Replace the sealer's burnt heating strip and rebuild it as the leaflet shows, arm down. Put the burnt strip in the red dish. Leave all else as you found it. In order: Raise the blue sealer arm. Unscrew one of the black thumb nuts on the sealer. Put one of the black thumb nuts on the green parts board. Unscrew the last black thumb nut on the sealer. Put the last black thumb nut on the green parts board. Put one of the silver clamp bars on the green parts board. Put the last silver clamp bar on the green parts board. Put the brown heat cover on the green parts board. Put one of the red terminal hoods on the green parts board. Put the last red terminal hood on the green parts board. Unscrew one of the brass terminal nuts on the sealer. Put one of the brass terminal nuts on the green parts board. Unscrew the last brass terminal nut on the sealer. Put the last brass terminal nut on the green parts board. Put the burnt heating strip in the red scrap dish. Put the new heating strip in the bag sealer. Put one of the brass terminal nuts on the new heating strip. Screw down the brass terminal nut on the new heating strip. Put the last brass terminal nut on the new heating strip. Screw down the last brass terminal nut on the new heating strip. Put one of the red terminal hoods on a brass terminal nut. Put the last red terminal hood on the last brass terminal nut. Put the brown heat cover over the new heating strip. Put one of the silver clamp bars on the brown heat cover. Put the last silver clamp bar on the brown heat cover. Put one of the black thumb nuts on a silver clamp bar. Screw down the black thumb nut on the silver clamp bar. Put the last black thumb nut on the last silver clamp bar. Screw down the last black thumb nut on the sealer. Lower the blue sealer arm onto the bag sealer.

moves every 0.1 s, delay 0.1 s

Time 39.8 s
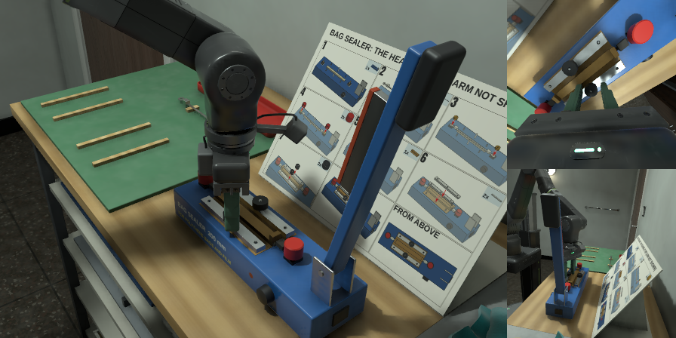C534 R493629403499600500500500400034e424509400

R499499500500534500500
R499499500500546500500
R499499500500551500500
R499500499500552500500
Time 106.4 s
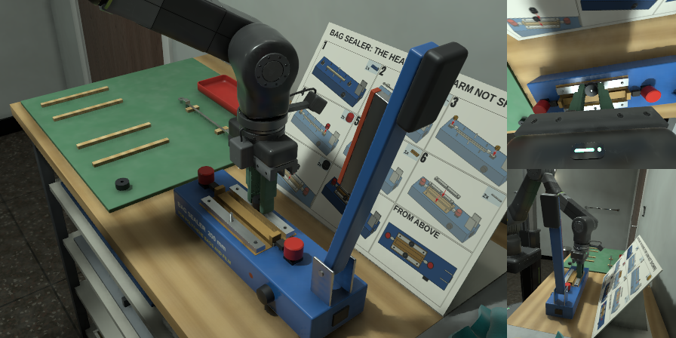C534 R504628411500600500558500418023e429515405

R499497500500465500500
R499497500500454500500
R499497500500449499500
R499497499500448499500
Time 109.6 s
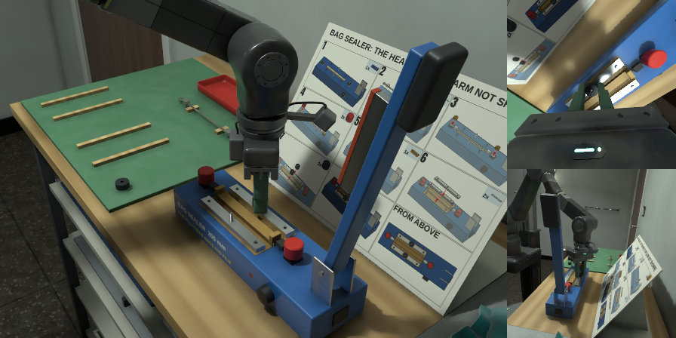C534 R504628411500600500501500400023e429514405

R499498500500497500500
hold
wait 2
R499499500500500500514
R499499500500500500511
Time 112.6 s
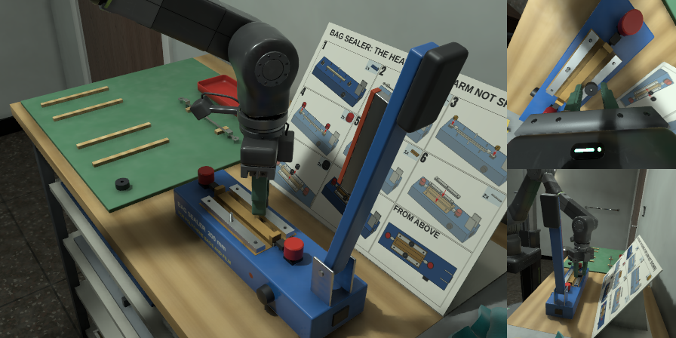C534 R504628411500600500532500595034e429514405

R499499500501553500500
R499499499501553500500
R499499499500552500500
R499500500500552500500
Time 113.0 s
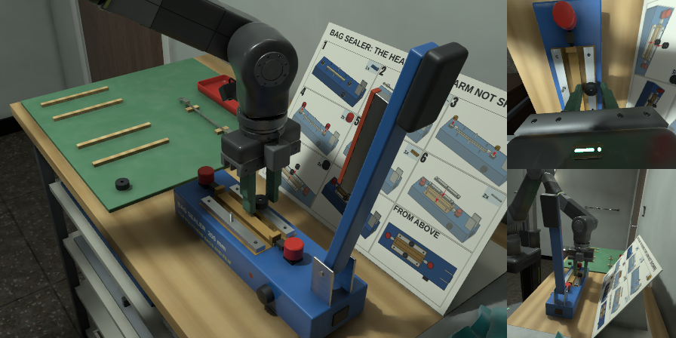C534 R504628411500600500589500545034e429514405

R499500500500552500500
R499499499500553500500
R499499499500553500500
R499499500500552500500
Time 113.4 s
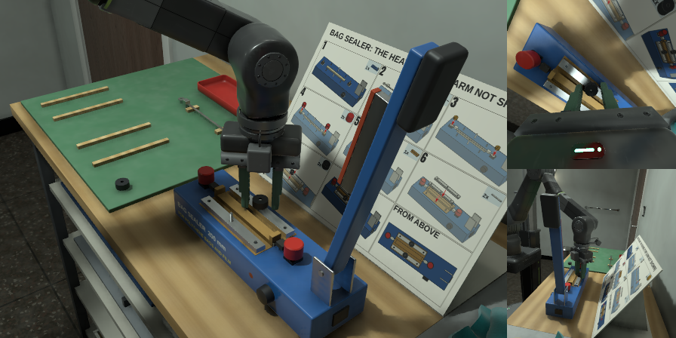C534 R504628411500600500595500470034e429514405

R499499500500550500500
R499499500500539499500
R499500500500525499500
R499500500500512500500
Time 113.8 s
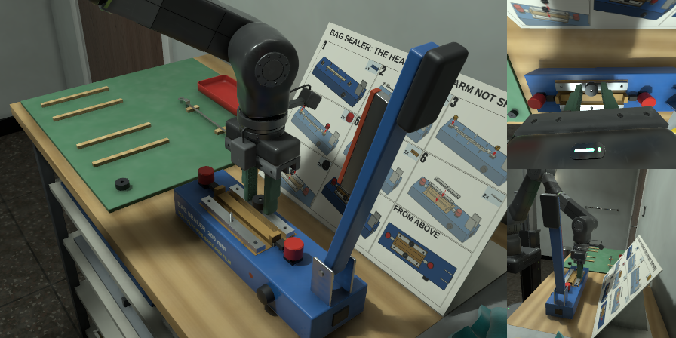C534 R504628411500600500558500419034e429514405

hold
hold
R499499499500499500466
hold
hold
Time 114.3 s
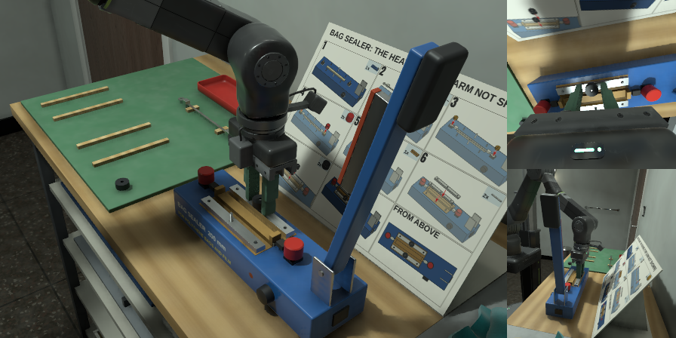C534 R504628411500600500553500415034e429514405

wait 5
R500498500
R500497500500499500500
R500497500500491500500
R500497500500480500500
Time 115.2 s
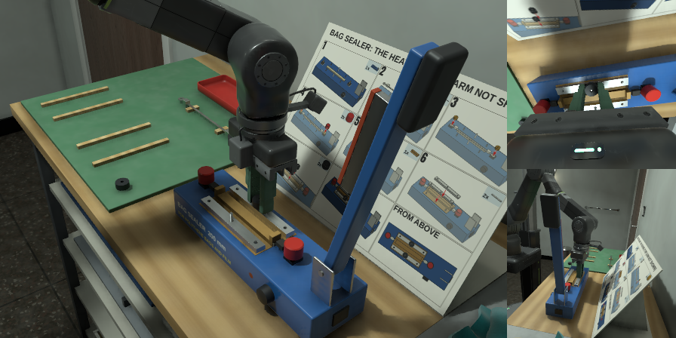C534 R504628411500600500555500416023e429514405

R500497500500465500500
R500497500500454500500
R500497500500449500500
R500497500500447500500
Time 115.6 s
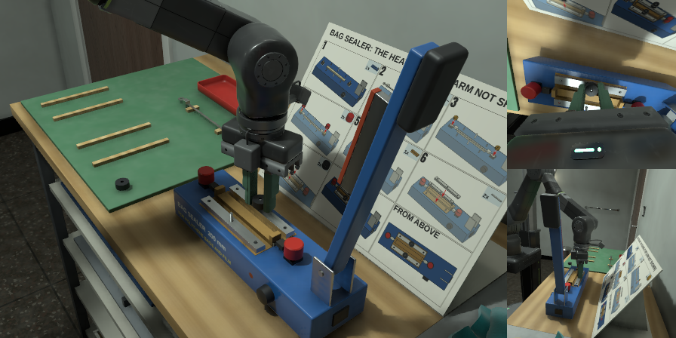C534 R504628411500600500590500457023e429514405

R500497500500447500500
R500497499500448500500
R500497499500448500500
R499497499500447500500
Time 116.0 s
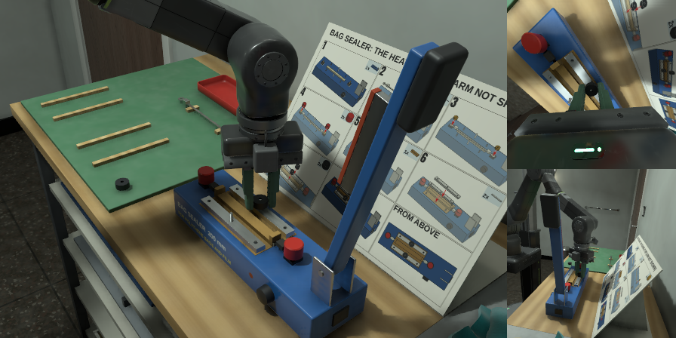C534 R504628411500600500595500533023e429514405

R499497500500447500500
R499497500500448500500
R500497500500448500500
R500497500500448500500
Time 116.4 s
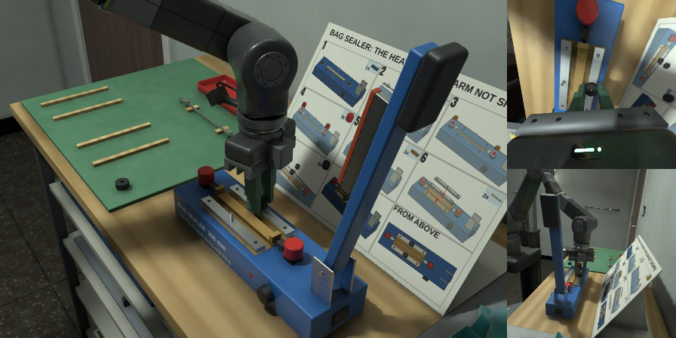C534 R504628411500600500544500590023e429514405

R500497500500448500500
R500497500500448500500
R499497500500448500500
R499497499500448500500
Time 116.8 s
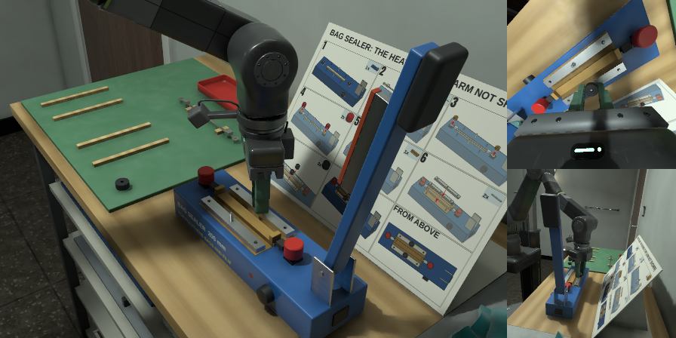C534 R504628411500600500469500595023e429514405

R500497499500448500500
R500497499500448500500
R500497499500448500500
R500497499500448500500
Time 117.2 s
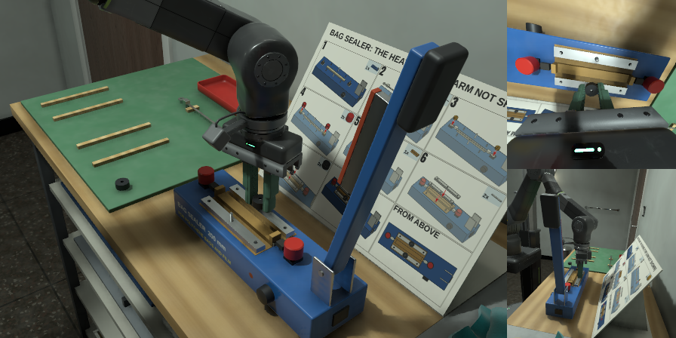C534 R504628411500600500412500547023e429514405

R499497499500448500500
R499497499500448500500
R499497499500448500500
R499497499500448500500
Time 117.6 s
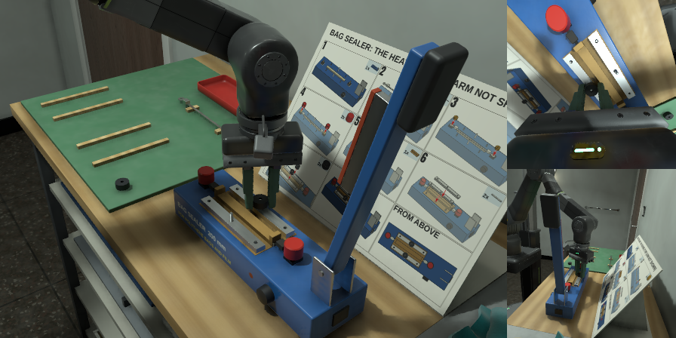C534 R504628411500600500404500472023e429514405

R499497499500448500500
R499497499500447500500
R500497499500447500500
R500497499500450500500
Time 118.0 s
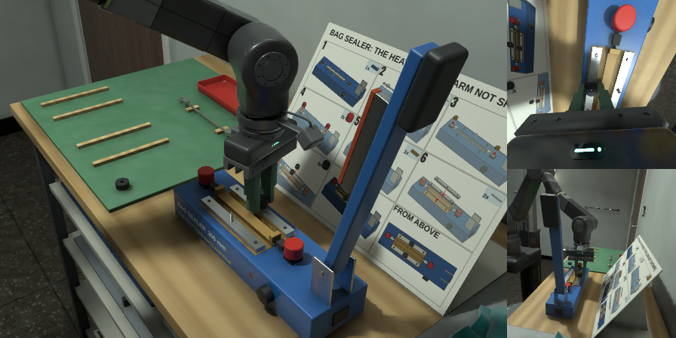C534 R504628411500600500451500413023e429514405

R500497500500462500500
R500497500500475500500
R499497500500486500500
R499497500500493499500
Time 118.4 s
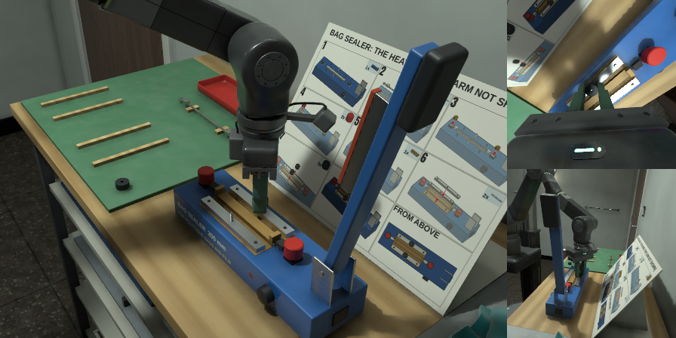C534 R504628411500600500499500400023e429514404

hold
R499497499500499500500
hold
hold
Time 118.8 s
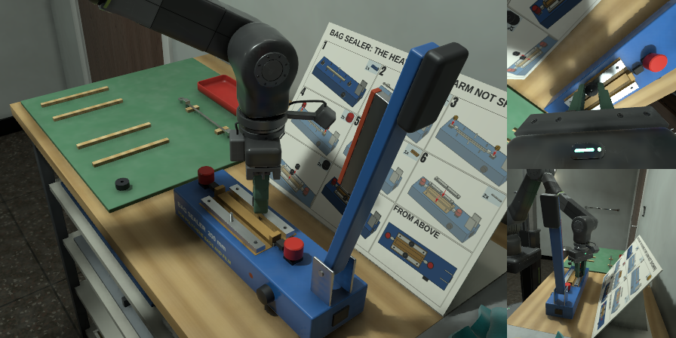C534 R504628411500600500503500400023e429514404

R500498500
R500499500500500500515
R500499500500500500511
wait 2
R498500499500502500500
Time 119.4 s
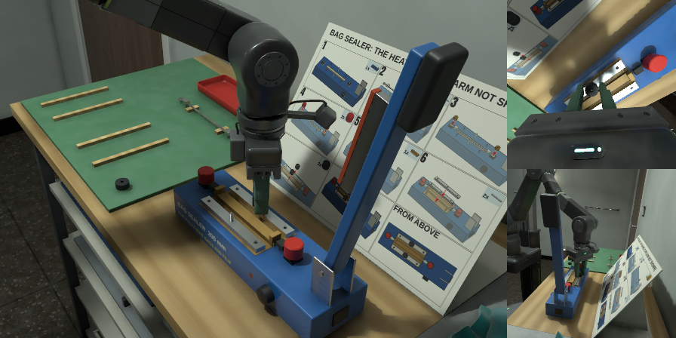C534 R504628411500600500503500400034e429514405

R498500499500510500500
R499499499500520500500
R499499500500535500500
R499500500500547500500
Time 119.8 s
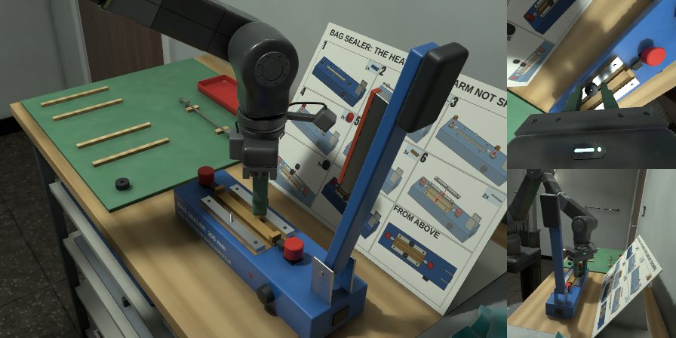C534 R504628411500600500482500402034e429514404

R499500500500553500500
R499499499500554500500
R499499499500554500500
R499499500500554500500
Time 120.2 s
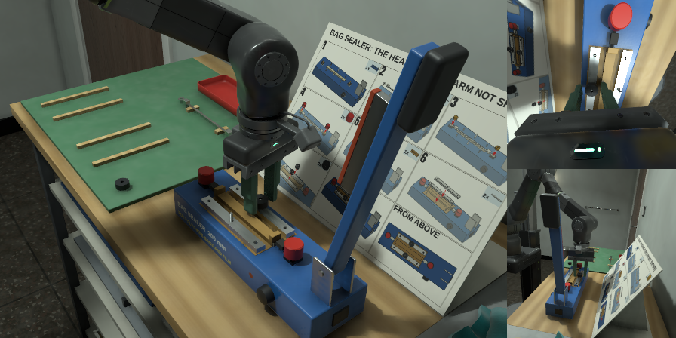C534 R504628411500600500418500442034e429514404

R499500500500554500500
R499500500500554500500
R499499499500554500500
R499499499500553500500
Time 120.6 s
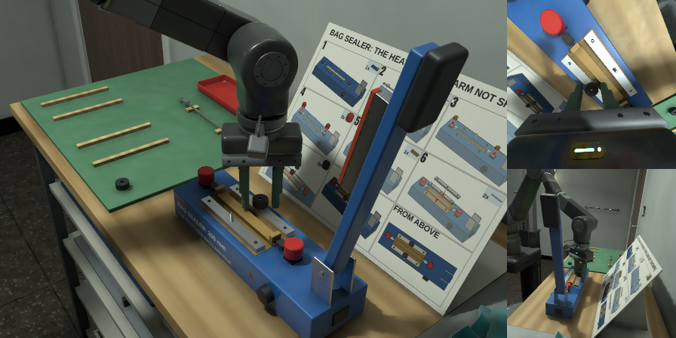C534 R504628411500600500402500519034e429514405

R499499500500553500500
R499499500500554500500
R499499500500554500500
R499499499500554500500
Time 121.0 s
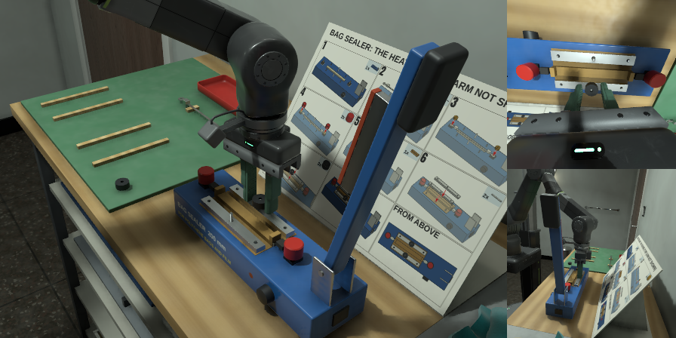C534 R504628411500600500445500583034e429514405

R499499499500554500500
R499499499501554500500
R500500500501554500500
R500499500500554500500
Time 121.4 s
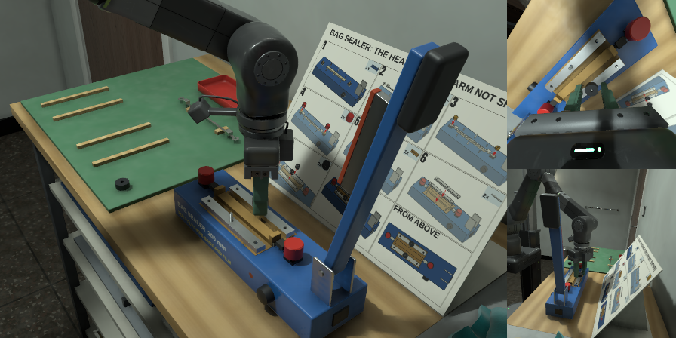C534 R504628411500600500521500598034e429514404

R499499500500554500500
R499499500500554500500
R499500499500554500500
R499500500500551500500
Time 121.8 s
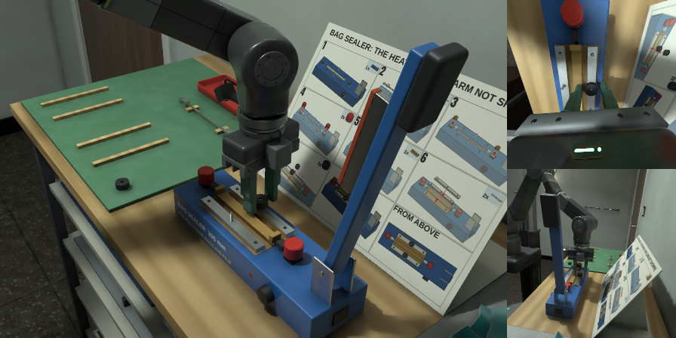C534 R504628411500600500585500553034e429514405

R499499500500539500500
R499499500500525500500
R499499499500512499500
R499499499500504499500
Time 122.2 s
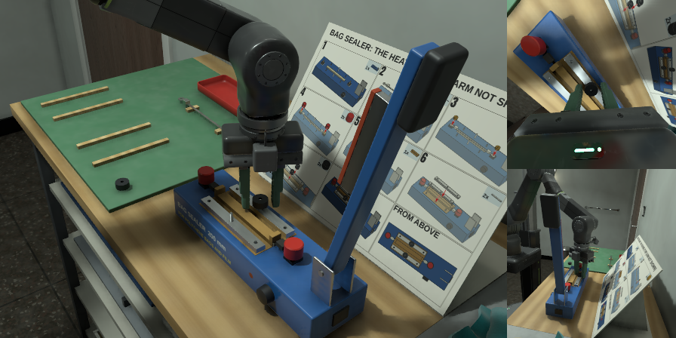C534 R504628411500600500600500504034e429514405

hold
hold
R499500500500500500466
hold
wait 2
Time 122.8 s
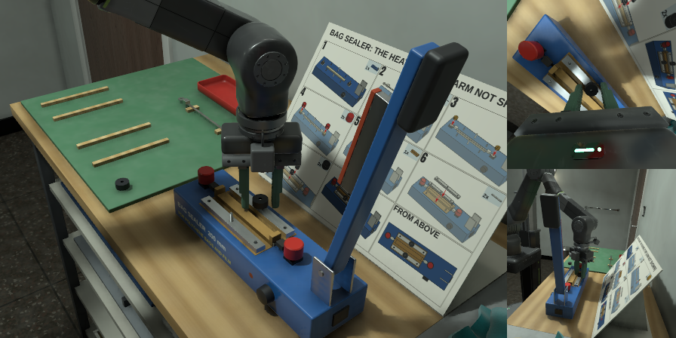C534 R504628411500600500600500503026e429514405

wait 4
R500498499
R500497499500498500500
R500497499500490500500
R500497500500480500500
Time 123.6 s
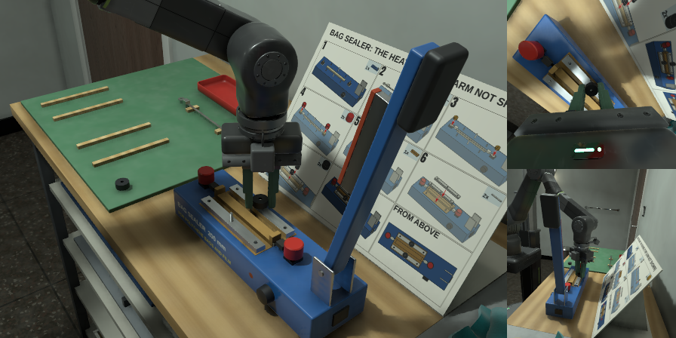C534 R504628411500600500600500506023e429514405

R500497499500467500500
R500497499500456500500
R500497499500452500500
R500497499500451500500
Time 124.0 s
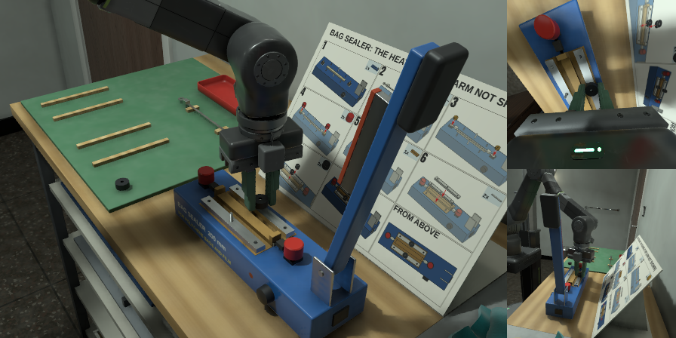C534 R504628411500600500584500555023e429514404

R500497500500451500500
R500497500500451500500
R500497500500451500500
R500497500500451500500
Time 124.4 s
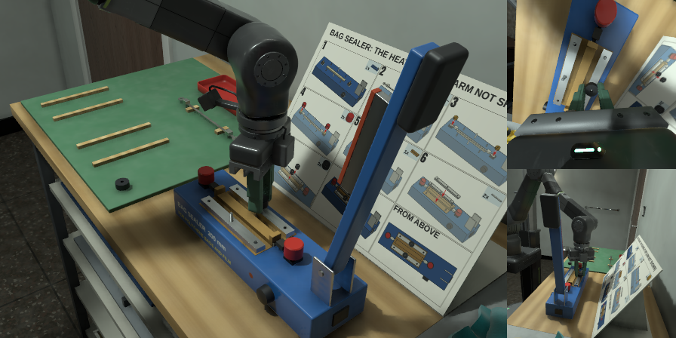C534 R504628411500600500527500596023e429514405

R500497500500451500500
R500497500500451500500
R500497500500451499500
R500497500500451499500
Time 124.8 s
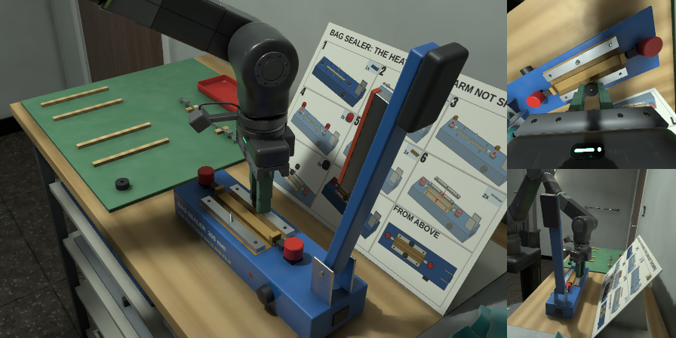C534 R504628411500600500456500590023e429514405

R500497500500451500500
R500497500500453500500
R500497500500463499500
R499499499500476499500
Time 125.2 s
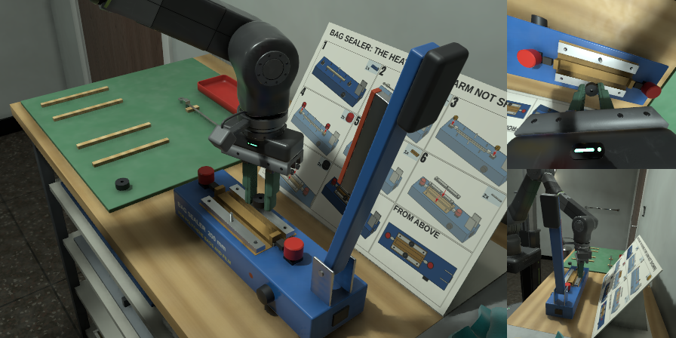C534 R504627411500600500409500541023e429514405

R499500499500486500500
R499500499500493500500
R499500500500497500500
hold
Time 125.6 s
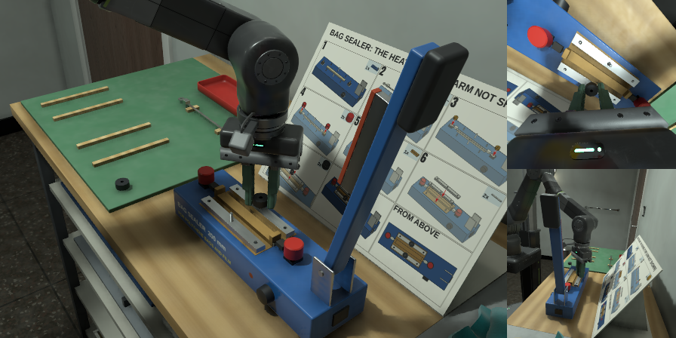C534 R504627411500600500403500523023e429514405

hold
hold
R499495499
R499491499
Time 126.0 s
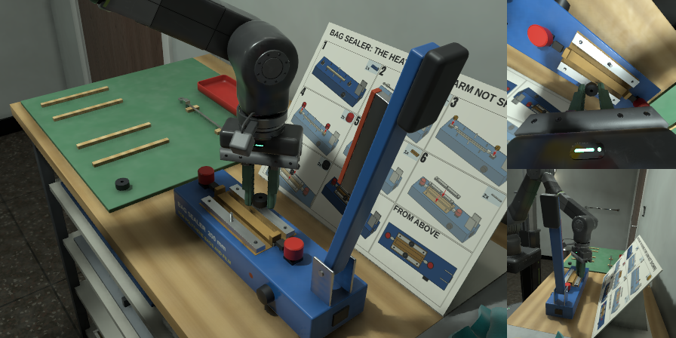C534 R504627411500600500403500523023e429514404

R499489500
R499487501
R497482502500501500500
R493478504500503500500
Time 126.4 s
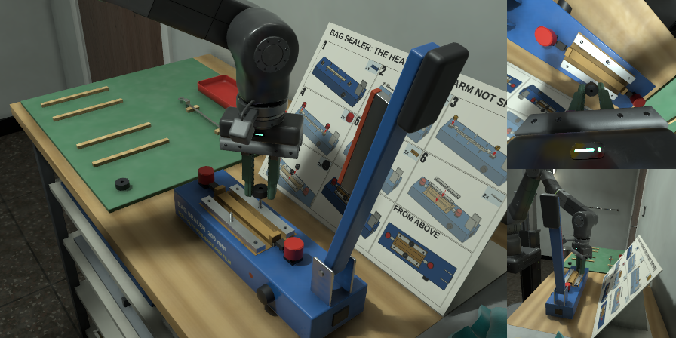C534 R503621412500600500403500523023e426511404

R480485512500508500500
R466497522500513500500
R458505529500516500500
R456507531500517500500
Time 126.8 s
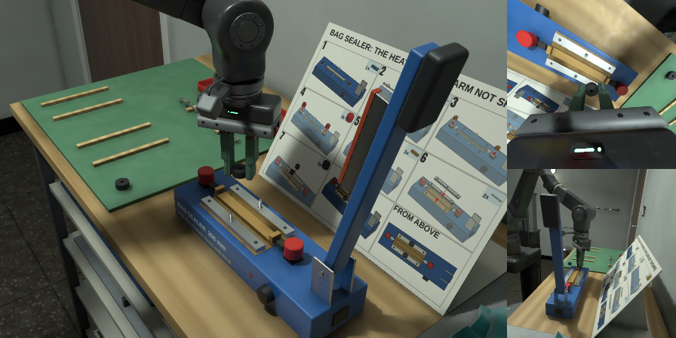C534 R491619420501600500408501539023e417505407

R455507531500517501500
R455507531501518501500
R455507531501518500500
R455507531500518500500
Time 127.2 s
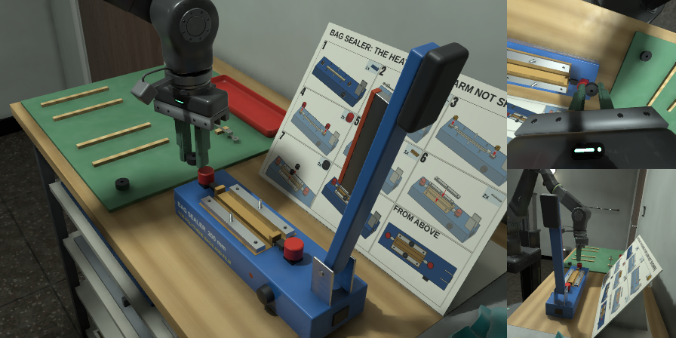C534 R473622434500600500422500562023e407501413

R455507531500518500500
R457510529501517501500
R464519523501514501500
R474529516501510500500
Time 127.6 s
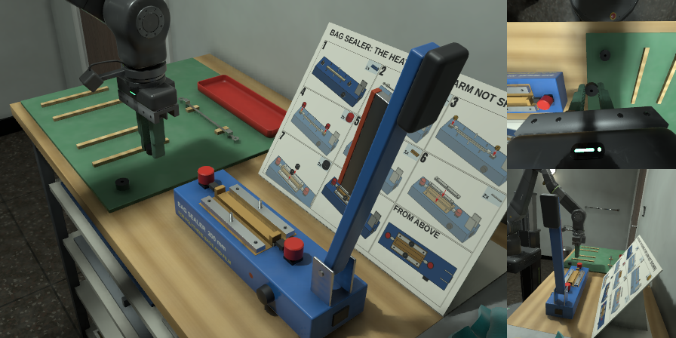C534 R455627447500600500439500579023e399500419

R486532508501505500500
R495530502
R500522499
R500515498500500500500
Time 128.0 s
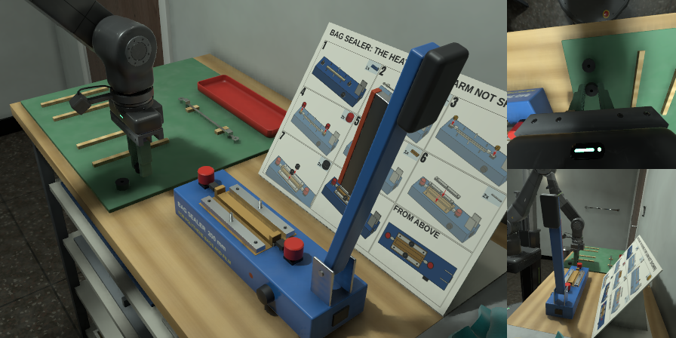C534 R452640449500600500442500582023e404505426

hold
R500502499
hold
hold
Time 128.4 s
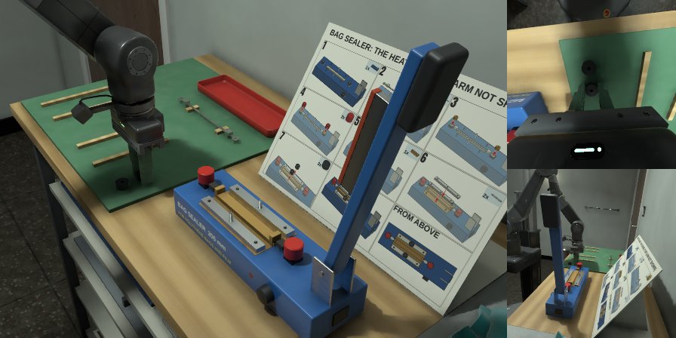C534 R452642449500600500442500582023e405506427

hold
R499501499
hold
R500502498
R500501498
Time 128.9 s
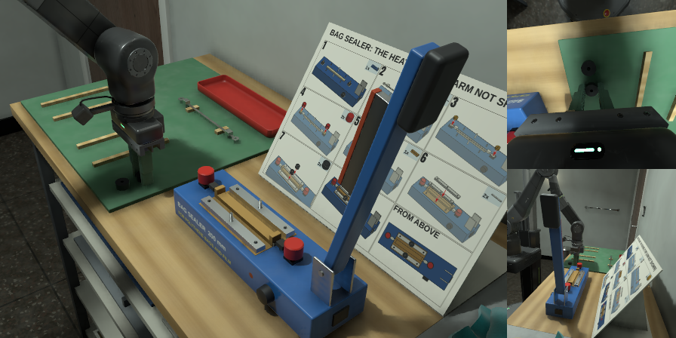C534 R452643449500600500442500582023e405506427

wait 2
R500500499
R499499499500500500515
R499499499500500500513
hold
R500499499
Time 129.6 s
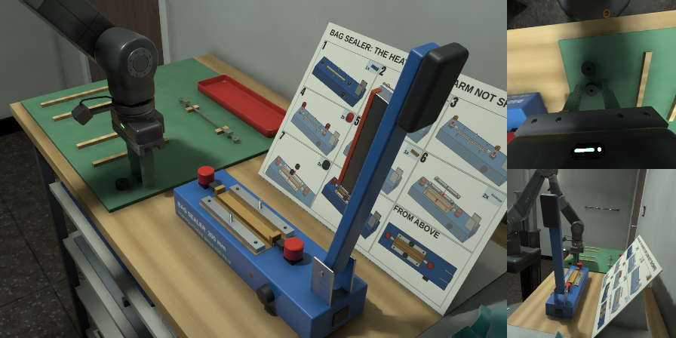C534 R451642449500600500442500582038e405506427

hold
hold
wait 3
R499491499
R499483499500500500482
